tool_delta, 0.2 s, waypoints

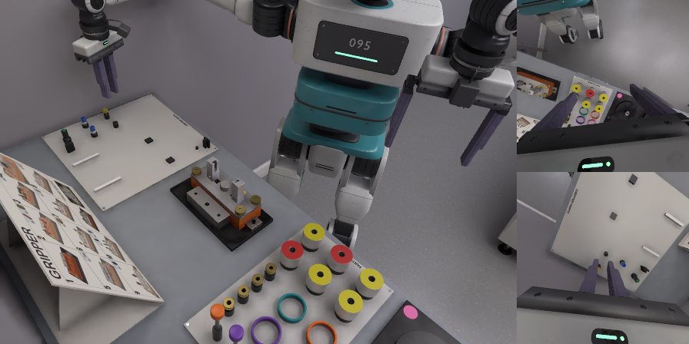R -377 634 931, 1 100 -1, -43 0 -90, 22. L 349 439 526, 0 100 0, 96 0 -29, 128. Base. Camera 1613, 5 71 71, 100 -8 0

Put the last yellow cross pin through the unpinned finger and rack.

R465493524500499509500 L500500500 B500500500
